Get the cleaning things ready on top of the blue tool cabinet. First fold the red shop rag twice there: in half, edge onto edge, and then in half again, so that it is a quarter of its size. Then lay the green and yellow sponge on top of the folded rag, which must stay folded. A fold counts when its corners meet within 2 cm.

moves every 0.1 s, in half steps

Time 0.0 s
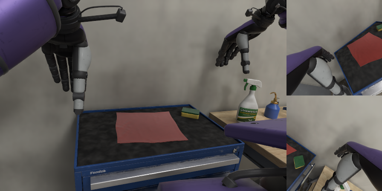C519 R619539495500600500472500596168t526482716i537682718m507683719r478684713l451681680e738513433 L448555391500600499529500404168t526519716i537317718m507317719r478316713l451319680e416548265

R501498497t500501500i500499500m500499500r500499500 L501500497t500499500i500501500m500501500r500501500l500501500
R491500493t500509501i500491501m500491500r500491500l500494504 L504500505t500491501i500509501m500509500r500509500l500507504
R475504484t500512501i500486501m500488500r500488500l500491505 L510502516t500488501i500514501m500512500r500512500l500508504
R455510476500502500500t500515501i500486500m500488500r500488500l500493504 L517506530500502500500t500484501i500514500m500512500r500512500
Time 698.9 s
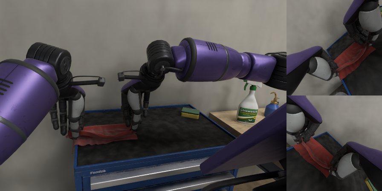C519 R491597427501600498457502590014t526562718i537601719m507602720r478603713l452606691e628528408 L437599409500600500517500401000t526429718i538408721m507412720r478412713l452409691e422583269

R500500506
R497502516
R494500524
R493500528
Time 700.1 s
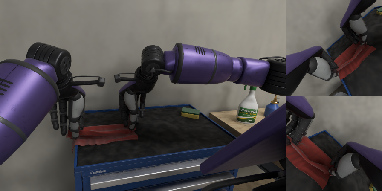C519 R488603440503600494457506590013t526562718i537601719m507601719r478603713l452606691e625532405 L437599409500600500517500401000t526429718i538408721m507412720r478412713l452409691e422583269

Rm500501500
Ri500501500
R504504499500500500500
hold
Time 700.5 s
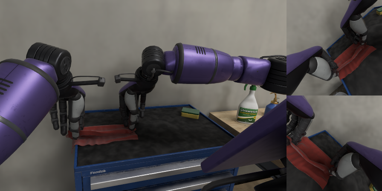C519 R488603440503600495457506590013t526562718i537601719m507602719r478603713l452606691e625531405 L437599409500600500517500401000t526429718i538408721m507412720r478412713l452409691e422582268

Ri500501501
hold
Ri500502501m499501500
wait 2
Rm500501501
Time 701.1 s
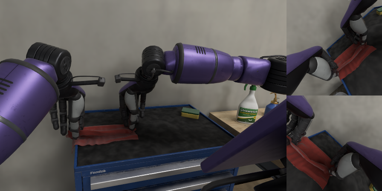C519 R488603440503600495457506590013t526562718i537601719m506602719r478603713l452606691e625531405 L437599409500600500517500401000t526429718i538408721m507412720r478412713l452409691e422582268

Rt499499500
hold
Ri500503500
hold
Rt500499500
Ri501502501m501501500
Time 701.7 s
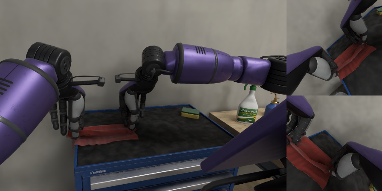C519 R488603440503600495457506590014t526562717i537602719m507602719r478603713l452606691e625531405 L437599409500600500517500401000t526429718i538408721m507412720r478412713l452409691e422582268

hold
hold
Ri500502501
hold
Rm499500501
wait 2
Rt500500501
